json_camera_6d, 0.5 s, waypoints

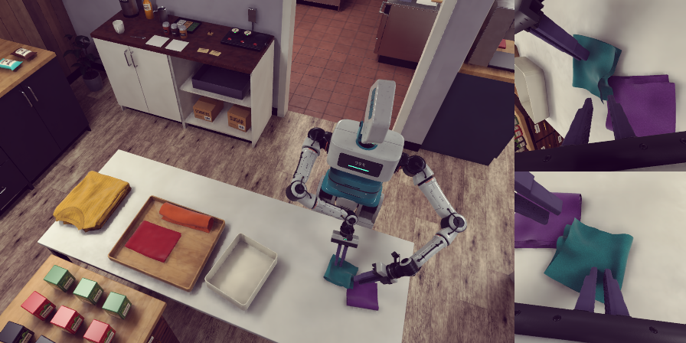R 415 469 1819, -15 94 31, -96 -22 19, 13. L 488 521 1709, -66 41 63, 73 53 43, 29. Base. Camera 1721, -1 -64 -77
{"right": {"position": [0.415, 0.469, 1.819], "rotation": [-0.248, 0.269, -0.931, -0.957, -0.217, 0.192], "gripper": 0.013}, "left": {"position": [0.488, 0.521, 1.709], "rotation": [0.155, -0.743, 0.652, 0.734, 0.528, 0.427], "gripper": 0.029}, "base": [0.000, 0.000, 0.000]}

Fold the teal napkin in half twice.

{"right": {"position": [0.415, 0.469, 1.819], "rotation": [-0.248, 0.269, -0.931, -0.957, -0.217, 0.192], "gripper": 0.013}, "left": {"position": [0.484, 0.533, 1.710], "rotation": [0.199, -0.751, 0.629, 0.565, 0.613, 0.553], "gripper": 0.024}, "base": [0.000, 0.000, 0.000]}
